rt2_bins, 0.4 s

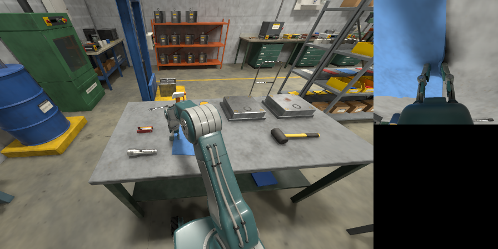R 579 137 15, 0 -6 -100, 15 99 -6, 21. Base. Head -8 42. Camera 25 144 630, 74 -10 -67, -14 -99 0

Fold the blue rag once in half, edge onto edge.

0 127 122 130 129 128 128 230 128 128 128 128 128
